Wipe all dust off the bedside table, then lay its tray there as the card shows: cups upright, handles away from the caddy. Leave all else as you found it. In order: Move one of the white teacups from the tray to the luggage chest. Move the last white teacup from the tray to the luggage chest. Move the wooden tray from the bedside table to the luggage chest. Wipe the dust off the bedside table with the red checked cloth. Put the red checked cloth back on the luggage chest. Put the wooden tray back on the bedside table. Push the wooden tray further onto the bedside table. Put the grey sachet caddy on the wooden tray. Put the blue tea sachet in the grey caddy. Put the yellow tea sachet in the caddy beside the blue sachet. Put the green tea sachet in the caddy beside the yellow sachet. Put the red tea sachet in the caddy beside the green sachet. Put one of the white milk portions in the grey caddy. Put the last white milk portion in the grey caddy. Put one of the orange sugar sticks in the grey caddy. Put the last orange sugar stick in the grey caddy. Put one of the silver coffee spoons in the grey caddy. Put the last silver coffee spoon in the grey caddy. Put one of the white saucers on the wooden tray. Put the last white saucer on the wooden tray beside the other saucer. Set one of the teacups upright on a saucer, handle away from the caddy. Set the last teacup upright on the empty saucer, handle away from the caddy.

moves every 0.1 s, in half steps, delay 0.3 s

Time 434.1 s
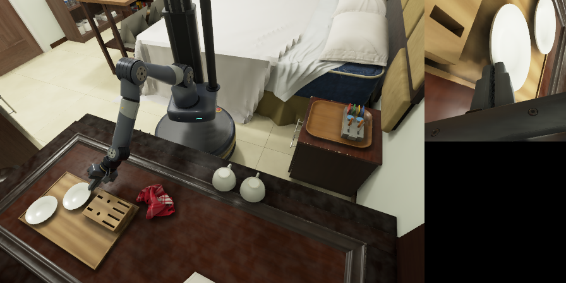C549 R343716372429560463447420472003e408617444

R514442505488500523500
R511436506489500522500
R509444504492500517500
R506460505494500511500
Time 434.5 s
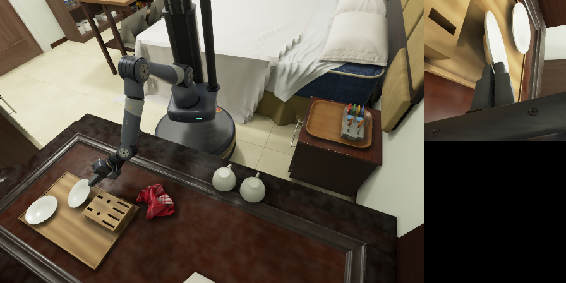C549 R345709373420544459461410480003e411615444

R503480502
R500492503498500503500
hold
hold
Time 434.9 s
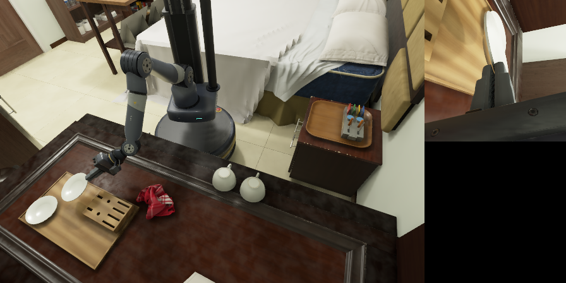C549 R347698374416533456470406485003e415611446

R516496502500498500500
R538492503500494500500
R562486504500488503500
R584482505499484502500
